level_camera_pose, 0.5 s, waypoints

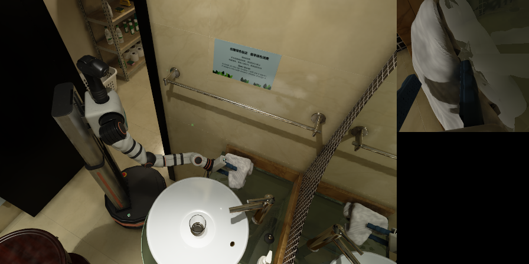R 172 1163 646, 86 49 -14, -49 87 8, 68. Camera 1180, 0 77 64, 100 0 0
R543791411586549486451587508068

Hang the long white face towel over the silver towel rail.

R545791411583554487447584508028
